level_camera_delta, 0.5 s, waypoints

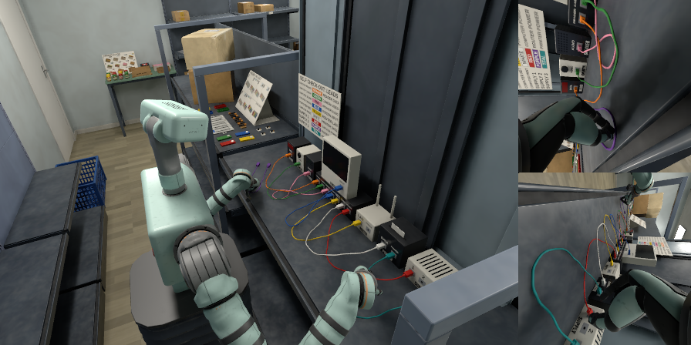R 278 763 582, 68 72 11, -16 0 99, 14, tips 12 20 105, 13 58 105, 5 36 62. L -101 869 1225, -36 82 45, -77 1 -64, 0, tips 10 -39 104, 16 -43 106, 5 -38 53. Base. Camera 882, -4 53 85, 100 7 0

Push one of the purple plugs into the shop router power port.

R500500500500500500501t500500500i500500500m500500500 L500460520501512502507t502516501i497486500m500500507 B500499500
